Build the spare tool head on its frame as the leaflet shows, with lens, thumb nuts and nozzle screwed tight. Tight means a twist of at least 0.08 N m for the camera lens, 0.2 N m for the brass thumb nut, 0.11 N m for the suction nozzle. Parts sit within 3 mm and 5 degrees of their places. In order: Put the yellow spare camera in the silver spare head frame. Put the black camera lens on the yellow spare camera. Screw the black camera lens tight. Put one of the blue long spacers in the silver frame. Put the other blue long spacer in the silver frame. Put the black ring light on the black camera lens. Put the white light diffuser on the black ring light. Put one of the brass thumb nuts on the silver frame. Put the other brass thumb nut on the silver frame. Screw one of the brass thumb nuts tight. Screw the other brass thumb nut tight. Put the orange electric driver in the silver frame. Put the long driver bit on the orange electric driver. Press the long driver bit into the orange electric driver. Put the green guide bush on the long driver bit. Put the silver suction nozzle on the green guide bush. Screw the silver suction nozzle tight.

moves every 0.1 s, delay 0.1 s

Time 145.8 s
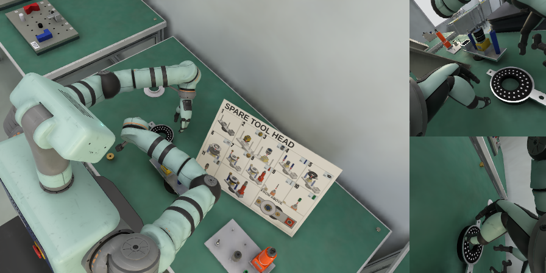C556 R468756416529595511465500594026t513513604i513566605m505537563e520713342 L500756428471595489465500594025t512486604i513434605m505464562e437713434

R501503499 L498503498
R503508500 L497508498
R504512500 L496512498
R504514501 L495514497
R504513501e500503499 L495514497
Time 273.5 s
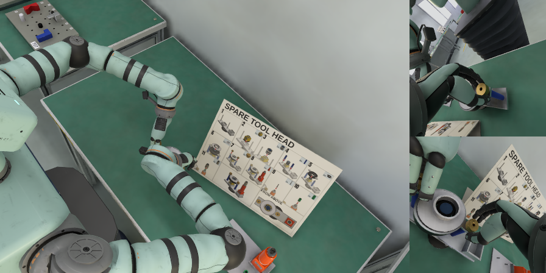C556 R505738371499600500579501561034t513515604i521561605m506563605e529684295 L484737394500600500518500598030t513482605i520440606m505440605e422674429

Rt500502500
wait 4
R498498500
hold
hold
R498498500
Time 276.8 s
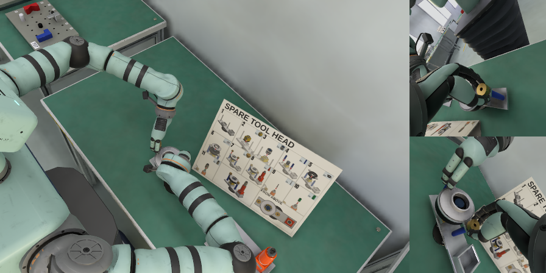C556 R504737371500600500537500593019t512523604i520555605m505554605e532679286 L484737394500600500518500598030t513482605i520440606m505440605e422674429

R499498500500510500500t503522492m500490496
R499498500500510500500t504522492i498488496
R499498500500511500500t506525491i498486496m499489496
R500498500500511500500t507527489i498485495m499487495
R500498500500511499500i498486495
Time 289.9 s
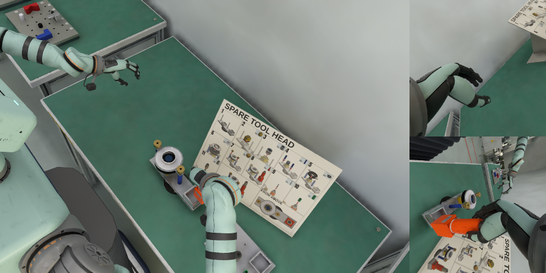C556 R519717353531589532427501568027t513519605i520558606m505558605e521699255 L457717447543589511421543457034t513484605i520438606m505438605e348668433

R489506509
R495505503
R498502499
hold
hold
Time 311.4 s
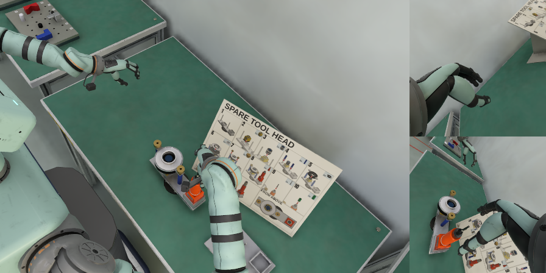C556 R517707356494600508489492599081t512490603i520589604m505590606e527690262 L457717447543589511421544457034t513484605i520438606m505438605e348668433

R497513504509500499500
R497519505511500499500
R497523505512500498500
R498525504511501498500e473534494
R498526503507501499500e476529496
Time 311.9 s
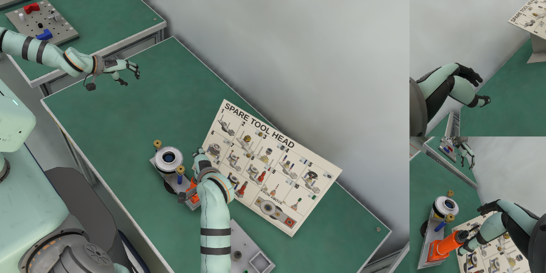C556 R516717360496597525489474596081t512490603i520589604m505590605e519703258 L457717446543589511421544457034t513484605i520438606m505438605e348668433

R498523501504500499500
R499517500
R500510500
hold
R499500499
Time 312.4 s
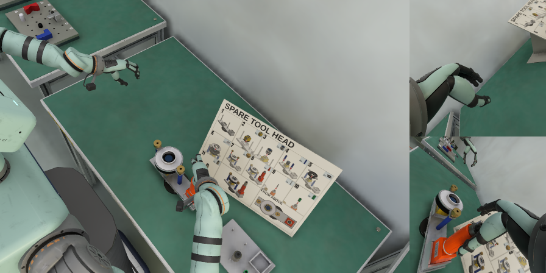C556 R515727361497595530489469595081t512490603i520589604m505590605e511712257 L457717447543589511421544457034t513484605i520438606m505438605e348668433

hold
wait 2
R500501499
R500503499501500500500
R500503499
R500503499
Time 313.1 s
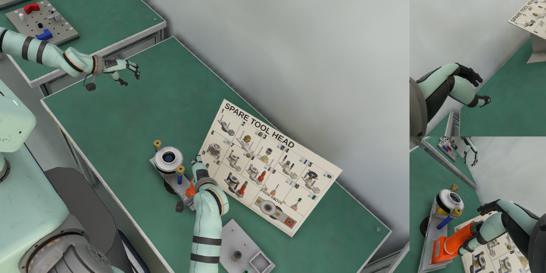C556 R515729361497595531489469594081t512490603i520589604m505590605e510713256 L457717447543589511421544457034t513484605i520438606m505438605e348668433

R499504498
R499505498
R500506499
R500507499
R500508499
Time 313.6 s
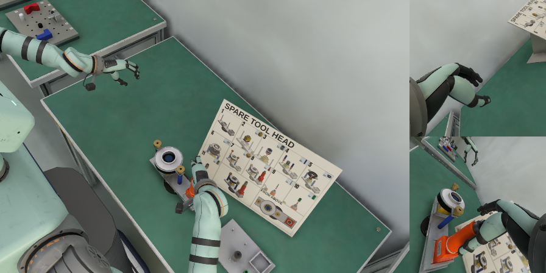C556 R515730361497595531489469594081t512490603i520589604m505590605e510713256 L456717446543589511421544457034t513484605i520438606m505438605e348668433

R500509499
hold
hold
R501506499 L501497499
R501501499e503489496 L501492499e498502498
R500493500e508473493 L501484499e496500495
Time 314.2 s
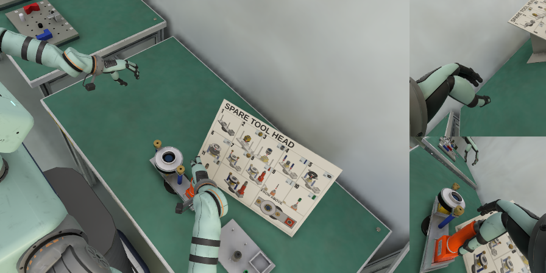C556 R515730361497595531489469594081t512490603i520589604m505590605e510713256 L456717446543589511421544457034t513484605i520438606m505438605e348668433

R500483499e509463494 L500477499e496493495
R499474498e511459494 L499473498e497488495
R498472498e510461496 L499473498e498487496
R499475499e507465498 L499476498e499487497
R500479499e504469499 L499479499e500488497
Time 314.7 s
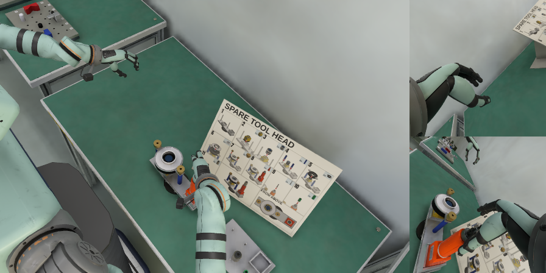C556 R515720361497595531489469594081t512490603i520589604m505590605e516695253 L457705446543589511421544457034t513484605i520438606m505438605e346663431

R500480499e504470499 L500480500e500488497
R500479499e504471499 L500480500e500488497
R499480499e504471500 L500480499e500489497
R499480499e505470500 L500480498e500490497
R499483499e504471500 L499483499e500492496
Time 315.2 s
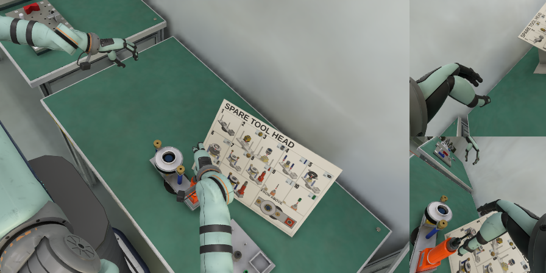C556 R515709361497595531489469594081t512490603i520589604m505590605e518678253 L457694446543589511421543457034t513484605i520438606m505438605e346656429

R499490499e503477501 L499490499e500498495
Re503487501 Le500502496
hold
hold
hold
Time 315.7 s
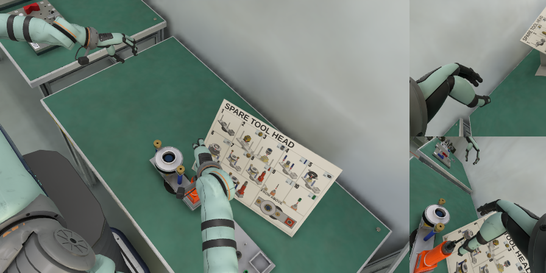C556 R515705361497595531489469594081t512490603i520589604m505590605e520668253 L457690446543589511421543457034t513484605i520438606m505438605e346655427

hold
R500493498t500504501i500492501m500495500
R501488496500501500500t500510501i500487501m500489500
R505486490501504501500t500513501i500486501m500489500
R510488482502508500500t500513500i500489500m500489500
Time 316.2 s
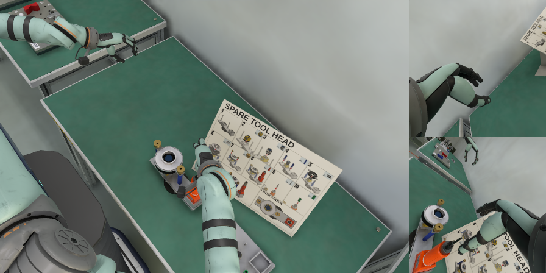C556 R516703360497595531489469594078t513494604i520582605m505585606e520667252 L457690446543589511421544457034t513484605i520438606m505438605e346655427

R515492472504511500500t500511500i500489500m500488500
R519497465505514500500t500511500i500489500m500488500
R522501462505516500500t500513500i500489500m500488500
R523505461504517499500t500512500i500489500m500488500
R523509461503517499500t500510500i500494500m500489500
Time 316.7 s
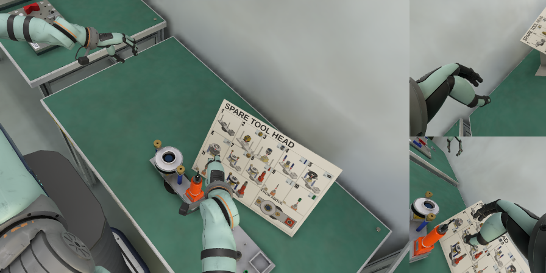C556 R525700346504593537511462592042t513512605i520565606m505567606e514664235 L457690446543589511421544457034t513484605i520438606m505438605e346655427

R523514461501517500500t500503500i500495500m500494500
R523519462499517500500t500503500m500496500e470515480
R523524463496517501500t500503499i500497499m500498499
R522529465494516502500t500502500i500499500m500499500
R520533468492515504500
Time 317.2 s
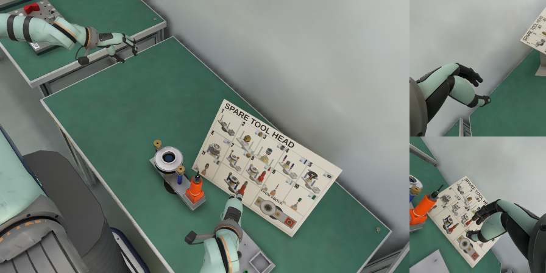C556 R539709325515593535539462584024t513521605i520556605m505557605e500669222 L457690446543589511421544457034t513484605i520438606m505438605e346655427

R519537471491514505500
R518538474490513506500
R517539475489512508500
R517539475490512508500
R515538477491511507500
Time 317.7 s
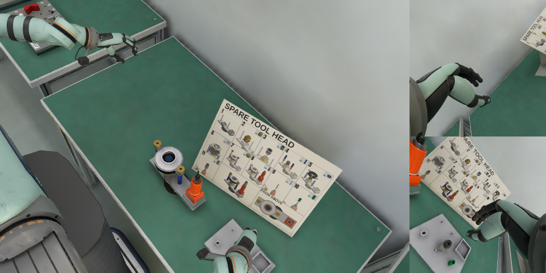C556 R550730310511598515562481576022t513522605i520556606m505557606e496674223 L457690446543589511421544457034t513484605i520438606m505438605e346655427

R513536479492510507500
R511532483494508506500
R507527488496506504500
R504519493497503502500
R501511497
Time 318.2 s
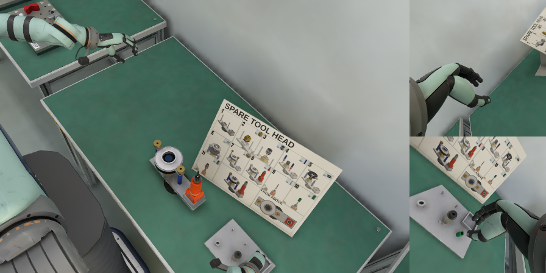C556 R557749299500600502575499566022t513522605i520556606m505557606e497679229 L457690446543589511421544457034t513484605i520438606m505438605e346655427

R500504499
R499500499
hold
hold
hold
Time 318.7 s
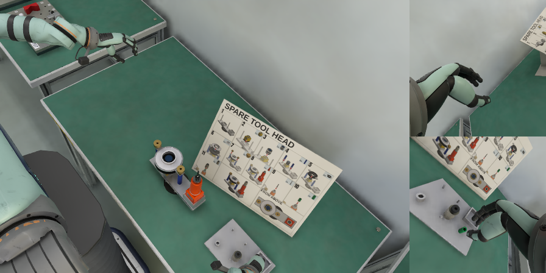C556 R557753298500600500575500566022t513522605i520556606m505557606e497680230 L457690446543589511421544457034t513484605i520438606m505438605e346655427

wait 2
R499503500
R499508500
R500512500500501500500
R500514500
R499514500
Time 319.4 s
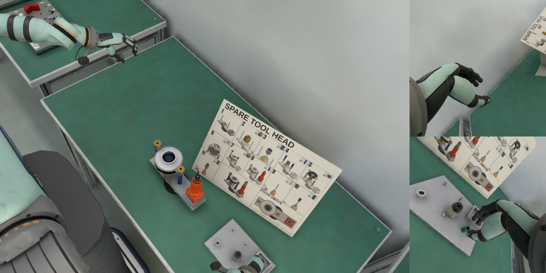C556 R557757299500600500576500565022t513522605i520556606m505557606e497682232 L457690446543589511421544457034t513484605i520438606m505438605e346655427

R499512500
R500509499
R499506499
R499503500
hold
